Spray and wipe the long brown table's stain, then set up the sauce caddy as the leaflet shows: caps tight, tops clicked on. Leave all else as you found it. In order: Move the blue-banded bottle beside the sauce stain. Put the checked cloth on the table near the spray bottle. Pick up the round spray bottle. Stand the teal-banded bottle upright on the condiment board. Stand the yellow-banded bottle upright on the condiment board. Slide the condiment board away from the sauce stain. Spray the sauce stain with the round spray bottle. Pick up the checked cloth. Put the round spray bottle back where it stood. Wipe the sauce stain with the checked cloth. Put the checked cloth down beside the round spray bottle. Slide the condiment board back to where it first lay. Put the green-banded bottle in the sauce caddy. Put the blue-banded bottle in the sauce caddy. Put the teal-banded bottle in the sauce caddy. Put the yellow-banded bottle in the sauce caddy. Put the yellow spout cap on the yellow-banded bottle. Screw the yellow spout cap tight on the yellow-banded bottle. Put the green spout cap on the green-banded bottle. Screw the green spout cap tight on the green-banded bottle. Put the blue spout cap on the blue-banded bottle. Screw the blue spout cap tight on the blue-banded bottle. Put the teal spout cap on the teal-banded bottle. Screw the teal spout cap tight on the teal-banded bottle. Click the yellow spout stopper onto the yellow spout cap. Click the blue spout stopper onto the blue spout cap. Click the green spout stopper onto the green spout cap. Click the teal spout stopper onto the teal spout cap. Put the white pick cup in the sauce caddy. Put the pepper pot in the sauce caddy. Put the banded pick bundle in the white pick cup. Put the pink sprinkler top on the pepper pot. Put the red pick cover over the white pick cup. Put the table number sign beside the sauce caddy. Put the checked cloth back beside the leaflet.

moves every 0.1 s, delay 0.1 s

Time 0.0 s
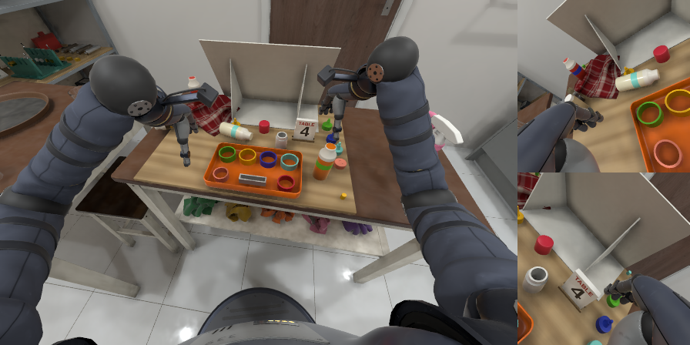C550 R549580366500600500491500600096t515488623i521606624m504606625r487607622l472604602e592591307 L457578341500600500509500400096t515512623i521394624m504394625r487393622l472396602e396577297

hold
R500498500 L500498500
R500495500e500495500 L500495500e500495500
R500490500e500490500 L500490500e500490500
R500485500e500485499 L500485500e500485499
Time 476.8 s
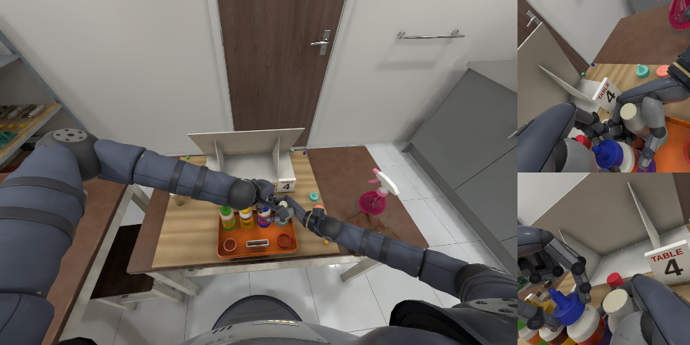C550 R508652335407535494494500600035t515515624i520565626m503564625r488558622l473560609e611607268 L504639334499600501443500418027t515477625i524434625m506435625r489458556l478458551e416557312

L501501499499540499500e521449504
L500501500499530499500
Ri501482494r500498500 L500500501499517500500
L500500501500508500500
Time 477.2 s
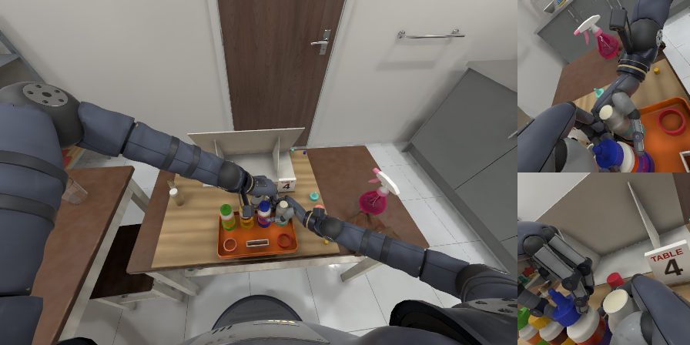C550 R508653335407535494494500600035t514515624i520565626m503563625r488558622l473560609e611607268 L504639333500600500407500463027t515477625i524434625m506435625r489458556l478458551e423538313

L500501501500507500500
L499500501500507500500t501470490m500511495r500499500
L500500501500507500500e522487499
L501500501500507499500e509496500
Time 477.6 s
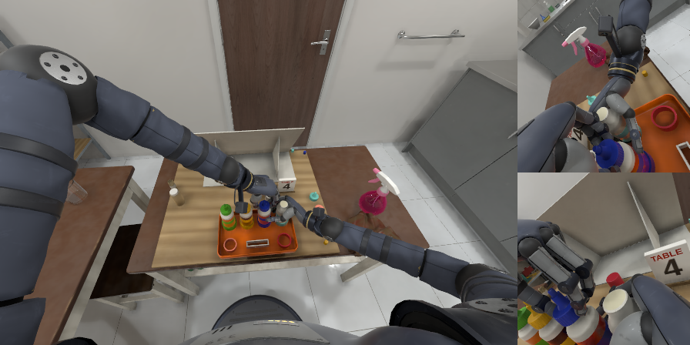C550 R508653335407536494494500600035t515515624i522565626m503564625r488558622l473560609e612607268 L504639334500600500403500475027t516477625i524434625m506436625r489457556l478458551e434529313

L500500501500507500500e502500500
L499500500500507501500
L500500500500507500500e501500500
L500500501500507500500
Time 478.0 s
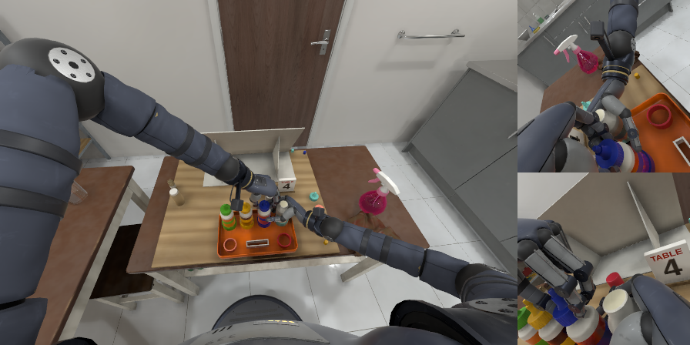C550 R508652335407536494494500600035t515515624i522565626m503564625r488558622l473560609e612607268 L504639333500600500401500485027t515477624i524434625m506435625r490457556l478458551e437527313

L500500501500507500500e501502501
L500500500500507500500
L500500500500507500500
L500500500500507500500e503503501
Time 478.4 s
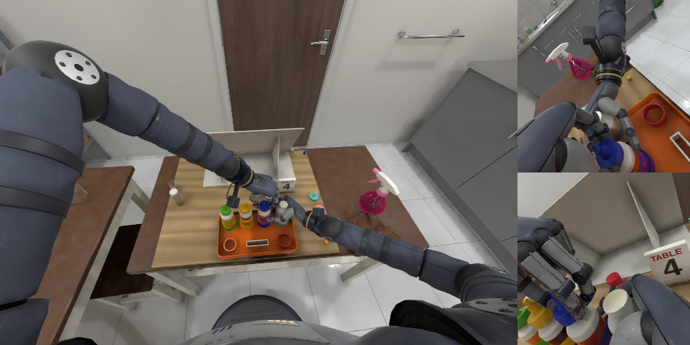C550 R508653335407536494494500600035t515515624i522565626m503564625r488558622l473560609e611607268 L504639333500600500400500496027t515477624i524434625m506435625r490457556l478458551e437529313

L500500500500513500500e501507502
L501500500500532500500e502516504
L501500499500549500500e504527506
L500500499500556500500e505539507
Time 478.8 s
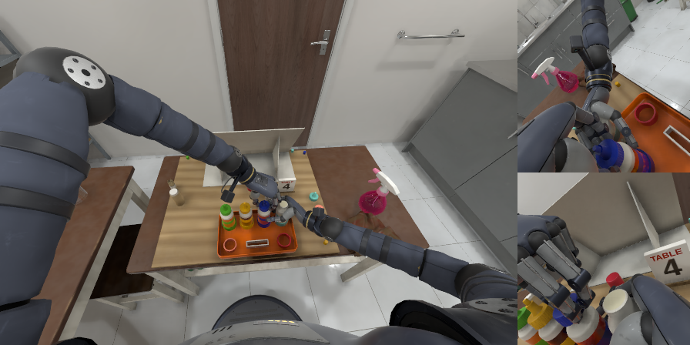C550 R508653335407536494494500600035t515515624i522565626m503564625r488558622l473560609e611607268 L505639333500600500402500522027t515477625i524434625m506435625r490457556l478458551e438532314

L499500499500550500500t500480495i498511497m500508497e508540506
L499500500500529500500t500495499i500503499m500502499e506526503
Lt500501500i500499500m500499500
Lt500502500i500498500m500498500
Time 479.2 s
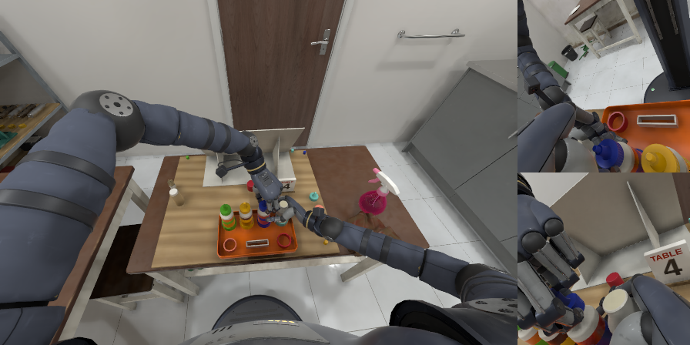C550 R508653335407536494494500600034t515515624i522565626m503564625r488558622l473560609e611607268 L504639333500600500436500577028t516477625i524433626m506435625r490457556l478458551e440545316

Lt499503500i500497500m500497500
L500500500t499505500i500495500m500494500r500501501l500500501
Lt499507499i500490499m500490500r500502503l501502503
Lt500504500i499493500r501503504l501503504
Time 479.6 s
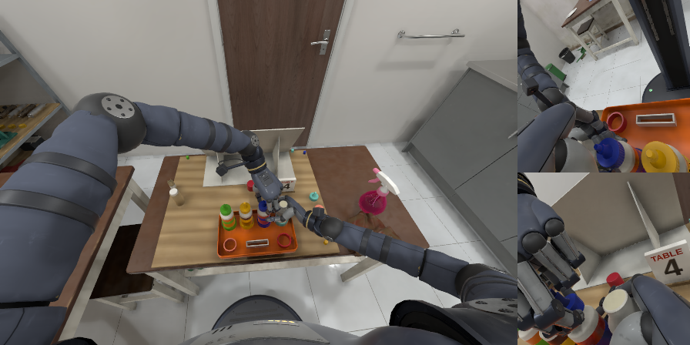C550 R508652335407536494494500600034t515515624i522565626m503564625r488558622l473560609e611607268 L504639333500600500436500577036t515481625i524429626m506431625r490457557l478458551e440546316

Lr500501506l500501504
Rm501491497r500497499l499499500 Ll500500503
L499500500500493500500t500499500r500500504l500500503e490503500
L499501500500472501500e468505498
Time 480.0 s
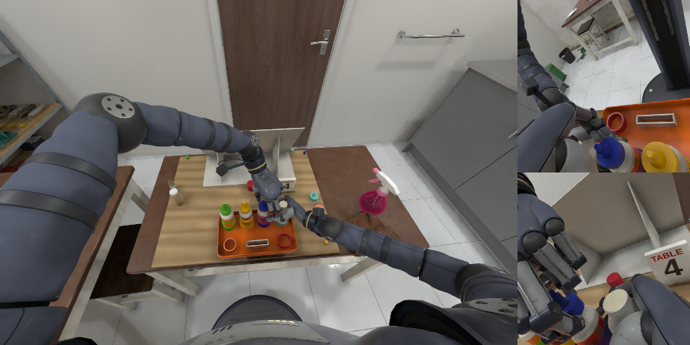C550 R508652335407536494493500600034t515515624i522565626m503564625r488558622l472560609e611607268 L504639333500600500436500577048t515485625i523422626m506423625r490459563l478460556e440546316

L498501501500453501500r500500502l501500502e451504494
L498499501500445500500e456494492
Rt503531492i498481493l501499500 L500498500501447499500r500500501l501500501
L502498500501458499500
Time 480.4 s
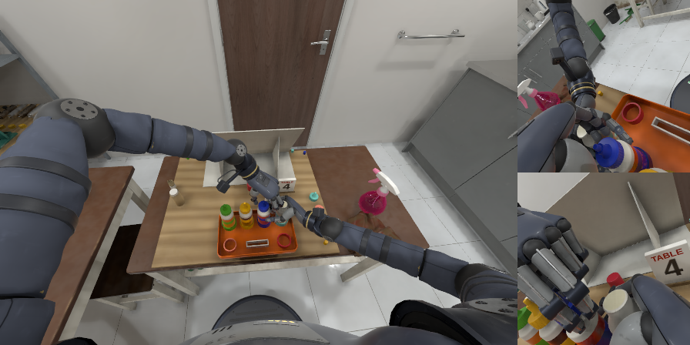C550 R508653335407536494493500600034t515515624i522565626m504564626r487558622l472560609e612607268 L504640333499600500405499530047t515485624i523422626m506423625r490459565l479460559e425546315

L502499500500469499500
L500500500500474499500
L498499500500475499500
L498499501501477500500e523480497
